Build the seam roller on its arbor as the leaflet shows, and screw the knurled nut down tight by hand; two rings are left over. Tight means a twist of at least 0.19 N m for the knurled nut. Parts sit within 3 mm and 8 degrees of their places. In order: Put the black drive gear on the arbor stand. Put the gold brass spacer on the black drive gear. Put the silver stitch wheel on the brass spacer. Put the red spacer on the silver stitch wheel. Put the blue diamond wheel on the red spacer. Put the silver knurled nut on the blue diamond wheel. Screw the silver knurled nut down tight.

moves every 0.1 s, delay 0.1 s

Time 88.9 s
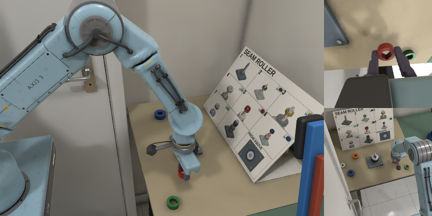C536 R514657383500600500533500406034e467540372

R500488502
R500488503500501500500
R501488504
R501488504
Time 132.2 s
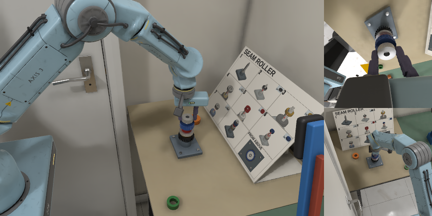C536 R516636418500600500600500497036e462537380

R501501504500519500500
R501501504500519500500
R502501504500520500500
R502501504500520500500
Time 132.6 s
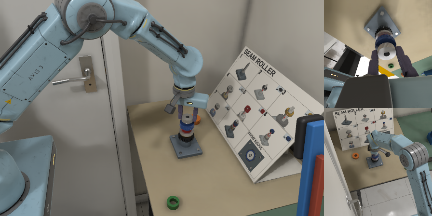C536 R516636419500600500595500468036e461537383

R502501504500519500500
R502501504500519500500
R503501503500520500500
R503501503500519500500
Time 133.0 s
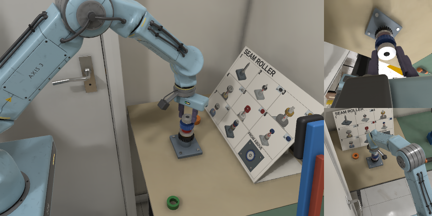C536 R517636420500600500579500438036e460538387

R503502503500519500500
R503501503500519500500
R503501503500520500500
R504501503500520500500
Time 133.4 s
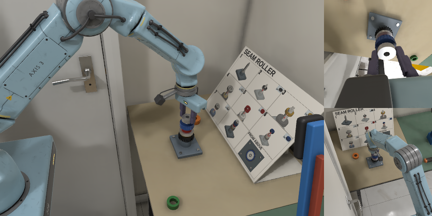C536 R518636421500600500560500420036e459539389

R504501502500519500500
R504501502500519500500
R504501502500520500500
R504501502500520500500
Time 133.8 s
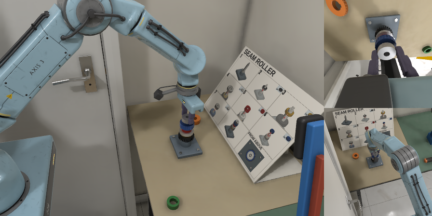C536 R519636422500600500534500406036e458540392

R504501501500519500500
R504501501500519500500
R504501501500519500500
R504501501500520500500
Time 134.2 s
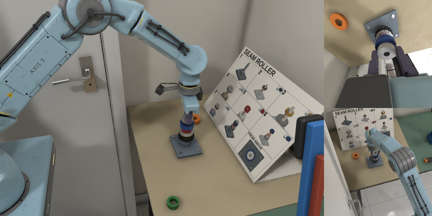C536 R520636422500600500505500400036e458541395

R504501500500520500500
R504501500500520500500
R504501500500519500500
R504501500500519500500
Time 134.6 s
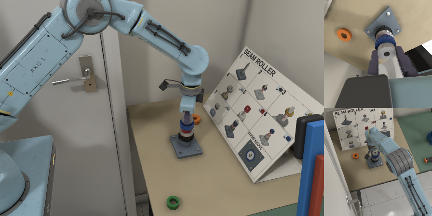C536 R522636422500600500472500404036e457542398

R504501499500519500500
R504501499500520500500
R504501499500520500500
R503501499500519500500
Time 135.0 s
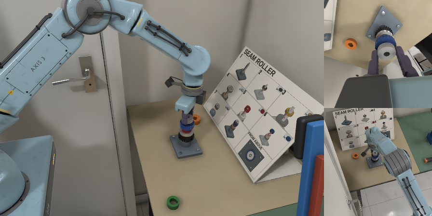C536 R523636421500600500445500416036e456543400

R503501498500519500500
R503501498500520500500
R503501498500520500500
R503501498500520500500
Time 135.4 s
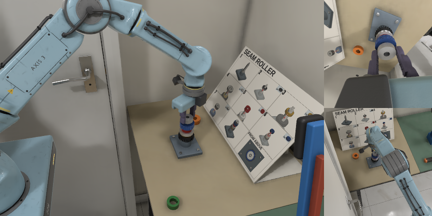C536 R524636420500600500424500436036e456544403

R502501498500520500500
R502501498500519500500
R502501498500519500500
R502502497500519500500
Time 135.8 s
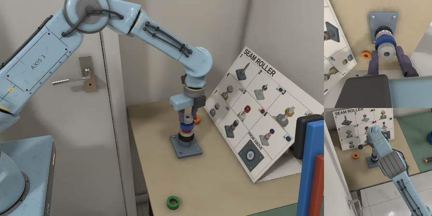C536 R525636419500600500408500461036e455545405

R501501497500520500500
R501501497500520500500
R501501497500519500500
R501501497500518500500
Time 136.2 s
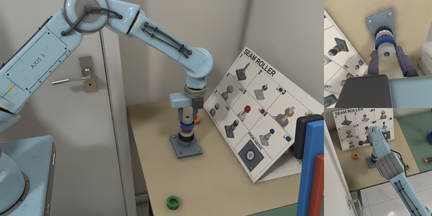C536 R525636418500600500401500489036e454546407

R500501498500516500500
R500501499500511500500
R500501499500506500500
hold
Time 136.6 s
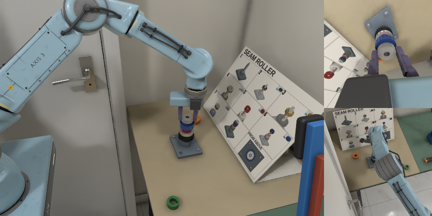C536 R525636417500600500400500507036e453547408

hold
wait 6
R500501500500501500500
R500501500500507500500
R501501500500513500500
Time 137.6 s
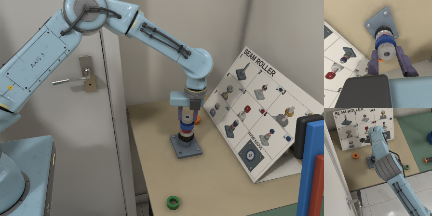C536 R525636417500600500401500512036e453547409

R501501501500515500500
R500501501500516500500
R500501501500516500500
R499501502500515500500
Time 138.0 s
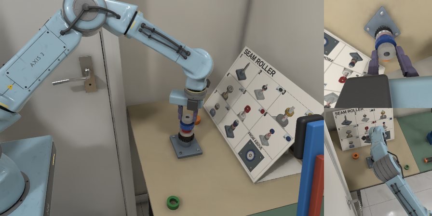C536 R525636416500600500406500534036e452548411

R499501502500510500500
R499501502500507500500
R499501501500506500500
R498501501500506500500
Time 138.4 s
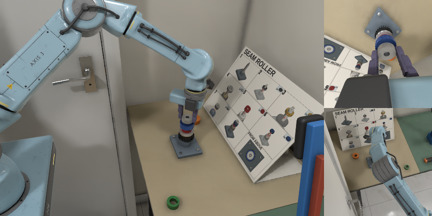C536 R524636415500600500411500545036e452549412

R498501501500508500500
R498501502500512500500
R498501502500515500500
R498501503500516500500
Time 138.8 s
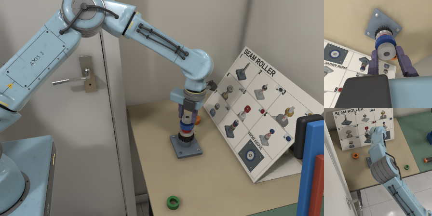C536 R524636415500600500420500560036e451549414

R498501503500515500500
R498501503500515500500
R498501502501513500500
R498501501501509500500
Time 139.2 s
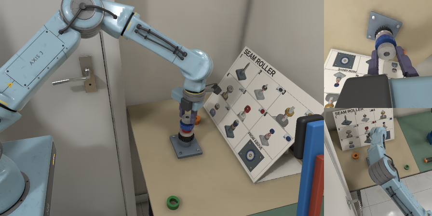C536 R523636414500600500434500575036e450550415

R498501502500506500500
R499501501500505500500
R499501501500506500500
R498501501500510500500
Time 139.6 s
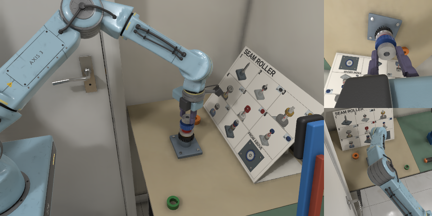C536 R523636414500600500441500581036e449551416

R498501502500514500500
R498501503500513500500
R499501503500508500500
hold
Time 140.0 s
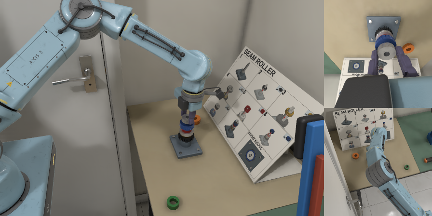C536 R522637414500600500455500589036e448552418

hold
R500501504500505500500
R498501506500520500500
R497501508500533499500
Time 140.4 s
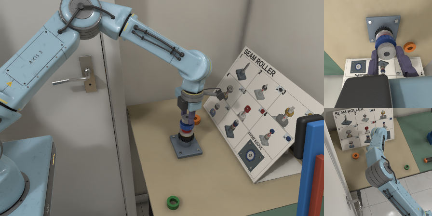C536 R522637413499600500462500593036e448552418

R497501511500539499500
R501501501500498500500
hold
hold
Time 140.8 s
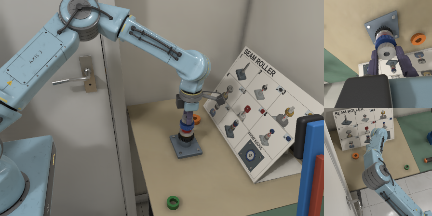C536 R521637413499600499480501598036e447554421

hold
hold
R500500500500500500519
hold
hold
